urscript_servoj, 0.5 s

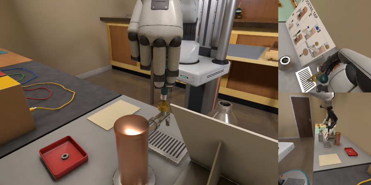R joints -31 24 79 -15 69 -33, 585 350 262, -22 -23 -95, 69 66 -31, 42, tips 21 35 176, 34 98 178, 9 98 178, -14 58 94, -30 56 85. Torso joints 530. Base. Camera 888 642 415, -54 -71 -45, -79 61 -2
servoj([-0.5444, 0.4157, 1.3830, -0.2606, 1.2000, -0.5832])
rq_move(176)
set_thumb([0.021, 0.035, 0.176])
set_index([0.034, 0.098, 0.178])
set_middle([0.009, 0.098, 0.178])
set_ring([-0.014, 0.058, 0.094])
set_little([-0.030, 0.056, 0.085])
set_torso([0.530])
set_base([0.000, 0.000, 0.0000])

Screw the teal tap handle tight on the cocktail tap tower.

servoj([-0.5087, 0.5261, 1.2218, -0.1202, 1.4773, -1.5730])
set_thumb([0.021, 0.034, 0.176])
